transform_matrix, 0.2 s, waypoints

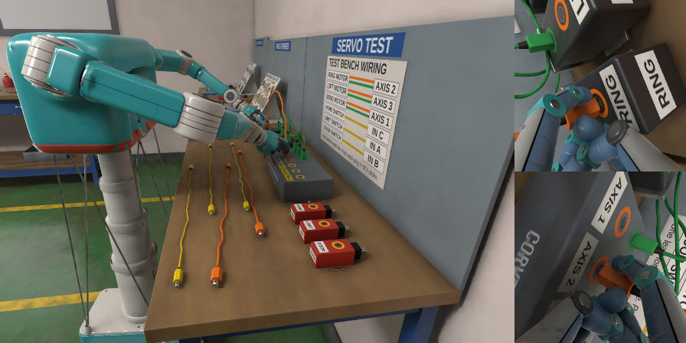R 573 46 904, 67 46 -58, 71 -19 68, 0, tips 0 26 79, 23 0 128, 0 15 124, 15 0 92. L 536 427 900, 71 -35 -61, -71 -38 -60, 0, tips 0 -26 79, 20 0 127, 0 -19 125, 15 0 93. Base. Camera 426 -950 1256, 5 92 -39, 100 -5 0
right matrix: -0.203 0.714 0.671 0.573 0.867 -0.187 0.461 0.046 0.454 0.675 -0.581 0.904; gripper: 0.000; thumb: 0.000 0.026 0.079; index: 0.023 0.000 0.128; middle: 0.000 0.015 0.124; ring: 0.015 0.000 0.092
left matrix: 0.026 -0.705 0.708 0.536 -0.856 -0.382 -0.349 0.427 0.517 -0.597 -0.614 0.900; gripper: 0.000; thumb: 0.000 -0.026 0.079; index: 0.020 0.000 0.127; middle: 0.000 -0.019 0.125; ring: 0.015 0.000 0.093
base: 0.000 0.000 0.000

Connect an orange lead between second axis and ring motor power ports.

right matrix: -0.201 0.716 0.669 0.574 0.869 -0.185 0.459 0.046 0.453 0.673 -0.585 0.900; thumb: 0.000 0.023 0.084; index: 0.009 0.000 0.124; middle: 0.000 0.004 0.120; ring: 0.019 0.000 0.083
left matrix: 0.029 -0.710 0.704 0.535 -0.857 -0.381 -0.348 0.427 0.515 -0.593 -0.619 0.898; thumb: 0.000 -0.023 0.085; index: 0.009 0.000 0.122; middle: 0.000 -0.006 0.120; ring: 0.018 0.000 0.084
